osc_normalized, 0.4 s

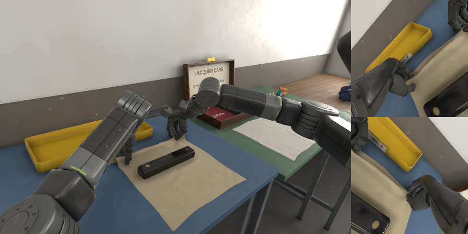R 651 -222 14, -6 0 -100, 99 15 -6, 0, tips 17 50 117, 21 60 123, 4 57 122, -12 61 122, -28 63 110. L 646 -10 16, -5 1 -100, -99 13 5, 20, tips 15 -29 124, 21 -64 125, 4 -64 125, -12 -63 122, -28 -65 110. Base. Camera 123 261 432, 68 -60 -42, -63 -77 8

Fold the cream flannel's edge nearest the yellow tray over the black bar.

[0.000, 0.000, 0.000, 0.000, 0.000, 0.000, 1.00, 0.009, 0.058, -0.036, -0.002, -0.042, -0.018, -0.001, -0.037, -0.003, 0.000, -0.023, 0.000, 0.000, -0.023, 0.000, 0.000, 0.000, 0.000, 0.000, 0.000, 0.000, 1.00, 0.029, -0.228, -0.107, -0.005, 0.129, -0.052, 0.000, 0.076, -0.026, 0.000, 0.024, 0.001, -0.001, 0.019, 0.000, 0.000, 0.000, 0.000]
